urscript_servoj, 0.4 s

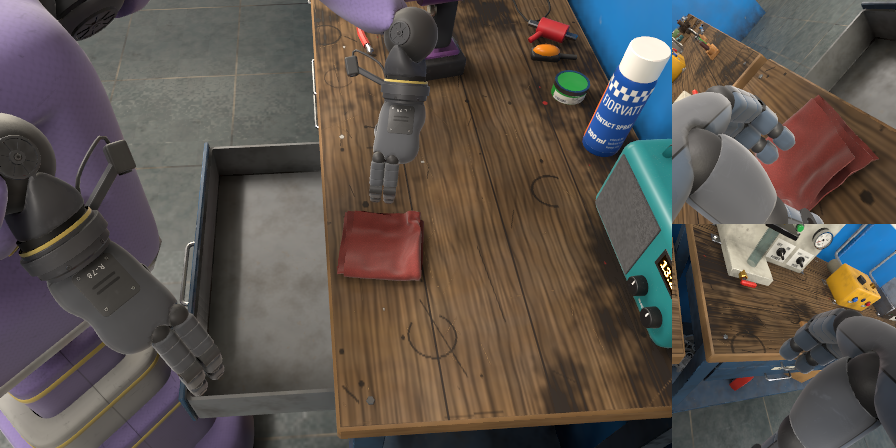R joints 103 0 -87 105 -117 100 -77, 406 80 1109, 0 0 -100, 100 0 0, 83, tips 17 -11 104, 26 92 107, 7 92 107. L joints -36 73 31 102 109 -62 -64, 353 476 942, 3 -2 -100, -55 83 -3, 52, tips 17 -6 106, 26 -74 107, 7 -74 107. Torso joints 381. Camera 667 19 1585, -39 44 -81, 75 66 -1
servoj([1.7947, -0.0073, -1.5219, 1.8412, -2.0433, 1.7445, -1.3475]) # right
rq_move(0) # right
set_thumb([0.017, -0.011, 0.104]) # right
set_index([0.026, 0.092, 0.107]) # right
set_middle([0.007, 0.092, 0.107]) # right
servoj([-0.6201, 1.2715, 0.5471, 1.7890, 1.9067, -1.0798, -1.1152]) # left
rq_move(94) # left
set_thumb([0.017, -0.006, 0.106]) # left
set_index([0.026, -0.074, 0.107]) # left
set_middle([0.007, -0.074, 0.107]) # left
set_torso([0.381])

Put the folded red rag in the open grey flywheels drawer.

servoj([-0.5671, 1.3288, 0.4100, 1.7860, 1.9326, -0.9778, -1.1141]) # left
rq_move(156) # left
set_thumb([0.017, -0.018, 0.106]) # left
set_index([0.026, -0.062, 0.107]) # left
set_middle([0.007, -0.062, 0.107]) # left
